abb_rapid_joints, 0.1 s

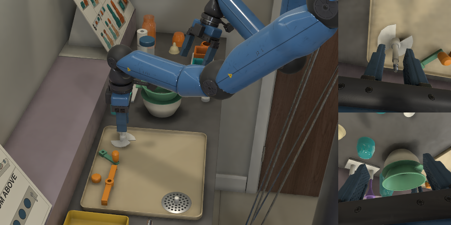R joints 48 -9 122 28 -111 -80, 344 -360 145, 32 30 -90, -69 73 1, 94. L joints -32 35 53 0 -88 32, 547 -79 69, -1 0 -100, 0 100 0, 34. Torso joints 806. Base. Camera 350 1219 1034, 4 -82 -58, -100 -6 3
T_ROB_R: MoveAbsJ [47.6,-9.0,122.0,28.1,-111.2,-80.1], vmax, fine, tool0;
T_ROB_R: g_MoveTo 94.0;
T_ROB_L: MoveAbsJ [-32.3,34.8,52.7,0.0,-87.8,32.3], vmax, fine, tool0;
T_ROB_L: g_MoveTo 33.6;
Set_torso [805.6];
Set_base [0.0,0.0,0.0];

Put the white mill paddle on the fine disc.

T_ROB_L: MoveAbsJ [-32.3,34.9,51.5,0.1,-86.6,32.3], vmax, fine, tool0;
Set_base [0.0,-0.1,0.0];
